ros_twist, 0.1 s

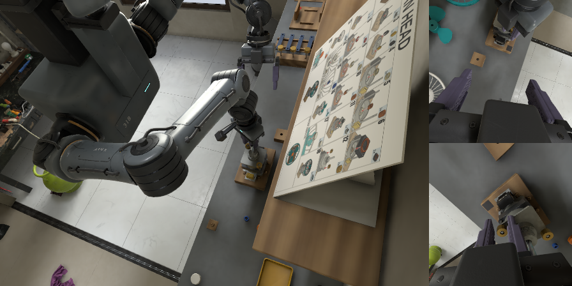R 424 41 105, 0 0 -100, 88 -48 0, 25. L 414 191 218, 9 -50 -86, -98 -17 0, 94. Base. Camera 631 -365 907, -34 40 -85, 91 35 -20

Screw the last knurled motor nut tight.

right_twist: {linear: {x: -0.024, y: -0.012, z: -0.001}, angular: {x: -0.01, y: 0.00, z: 2.09}}
right_gripper: {position: 0.025}
left_twist: {linear: {x: 0.000, y: 0.000, z: 0.000}, angular: {x: 0.00, y: 0.00, z: 0.00}}
left_gripper: {position: 0.094}
cmd_vel: {linear: {x: 0.000, y: 0.000}, angular: {z: 0.00}}
